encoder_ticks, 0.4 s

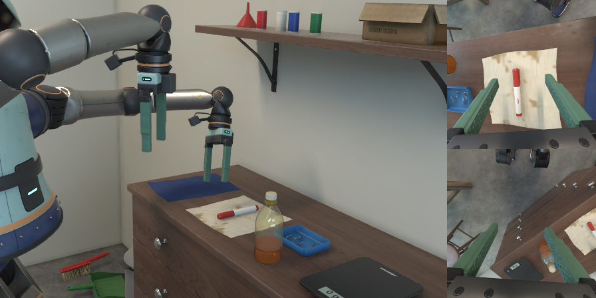R joints 128 5 -98 72 -53 98 -113, 410 14 312, 0 0 -100, 0 100 0, 80. L joints 75 69 -68 77 -75 92 -127, 461 400 107, 3 -38 -93, -69 66 -29, 80. Torso joints 305. Camera 727 -935 581, -17 95 -28, 98 19 3
3501,2105,933,2868,1445,3158,761,80,2899,2831,1279,2926,1189,3096,598,80,305

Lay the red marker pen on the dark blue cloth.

3501,2105,933,2867,1446,3159,761,80,3032,2719,1089,2843,1120,3076,633,80,305
